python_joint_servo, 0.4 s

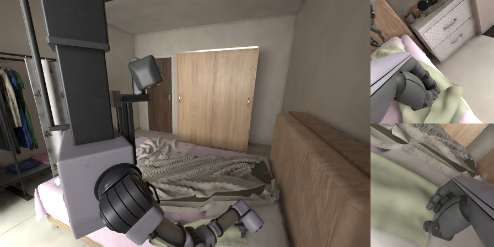R joints 29 0 66 26 -67 -46, 615 -192 587, 1 1 -100, 74 67 1, 24, tips 14 31 124, 22 68 126, 5 71 125, -13 71 123, -33 70 111. L joints -26 0 121 38 -82 -68, 248 159 545, -4 -6 -100, -38 92 -4, 0, tips 14 -46 122, 21 -51 125, 5 -49 124, -11 -51 122, -29 -52 109. Torso joints 278. Base. Camera -28 -559 1380, 56 79 -25, 82 -57 1
right.servo_j([0.506, -0.006, 1.147, 0.457, -1.174, -0.808])
right.gripper.move(0.024)
right.move_thumb(0.014, 0.031, 0.124)
right.move_index(0.022, 0.068, 0.126)
right.move_middle(0.005, 0.071, 0.125)
right.move_ring(-0.013, 0.071, 0.123)
right.move_little(-0.033, 0.070, 0.111)
left.servo_j([-0.455, 0.002, 2.106, 0.657, -1.434, -1.179])
left.gripper.move(0.000)
left.move_thumb(0.014, -0.046, 0.122)
left.move_index(0.021, -0.051, 0.125)
left.move_middle(0.005, -0.049, 0.124)
left.move_ring(-0.011, -0.051, 0.122)
left.move_little(-0.029, -0.052, 0.109)
torso.move(0.278)
base.move(0.000, 0.000, 0.000)

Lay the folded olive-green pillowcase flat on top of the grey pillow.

right.servo_j([0.515, -0.014, 1.083, 0.479, -1.108, -0.840])
right.gripper.move(0.046)
right.move_thumb(0.015, 0.017, 0.125)
right.move_index(0.023, 0.077, 0.125)
right.move_middle(0.005, 0.077, 0.126)
right.move_ring(-0.013, 0.078, 0.122)
right.move_little(-0.035, 0.078, 0.110)
left.move_thumb(0.019, -0.070, 0.109)
left.move_index(0.020, -0.033, 0.117)
left.move_middle(0.005, -0.041, 0.120)
